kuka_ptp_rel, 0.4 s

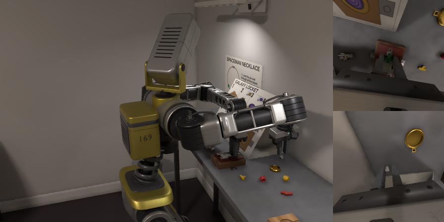R joints 103 20 -117 79 -75 63 148, 532 -75 43, 11 10 -99, -99 7 -10, 18. L joints 83 13 -87 109 -96 97 91, 336 -4 54, 0 7 -100, -8 -99 -7, 26. Torso joints 379. Base. Camera -283 -956 636, 30 89 -33, 94 -33 -4

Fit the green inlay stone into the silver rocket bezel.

R: PTP_REL {A1 -0.01, A2 -0.06, A3 0.00, A4 -0.05, A5 0.00, A6 0.02, A7 0.01}
L: PTP_REL {A1 -0.69, A2 1.95, A3 0.56, A4 1.12, A5 -0.69, A6 -1.63, A7 -0.98}
L: GRIP(16.8)
